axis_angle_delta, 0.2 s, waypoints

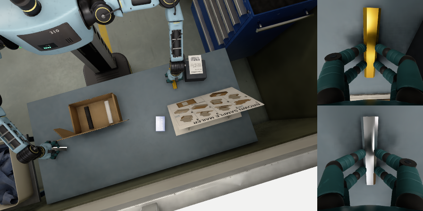R 547 -301 17, 1 -1 -100, -96 28 -2, 15, tips 18 -15 130, 19 16 130, -19 15 130, -19 -15 130. L 332 497 18, 2 0 -100, 7 100 0, 14, tips 19 16 130, 19 -14 130, -19 -14 130, -19 14 130. Base. Camera 601 321 1110, -12 4 -99, 28 96 0

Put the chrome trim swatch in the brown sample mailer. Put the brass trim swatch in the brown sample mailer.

right position: -4.6 -0.7 -0.3; rotation: 0.05 0.04 -1.00 11.0; gripper: 0.1; thumb: 0.0 0.4 -0.1; index: 0.0 -0.4 -0.1; middle: 0.0 -0.1 0.0; ring: 0.0 0.4 -0.1
left position: -2.7 -0.6 -0.3; rotation: 0.09 0.47 0.88 1.1; gripper: 1.0; thumb: 0.0 -0.1 0.0; index: 0.0 0.3 -0.1; middle: 0.0 0.2 0.0; ring: 0.0 -0.4 -0.1
base: 0.0 0.0 0.0
